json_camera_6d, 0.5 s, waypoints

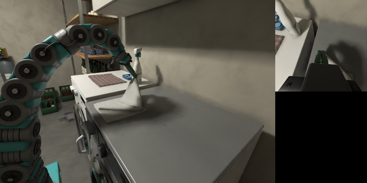R -17 -94 728, 46 59 66, 65 29 -71, 2. Camera 1155, 2 -93 -37
{"arm": {"position": [-0.017, -0.094, 0.728], "rotation": [0.605, -0.757, 0.245, 0.647, 0.288, -0.707], "gripper": 0.002}}

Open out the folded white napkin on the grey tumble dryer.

{"arm": {"position": [0.051, -0.031, 0.803], "rotation": [0.747, -0.647, 0.153, 0.458, 0.333, -0.824], "gripper": 0.001}}
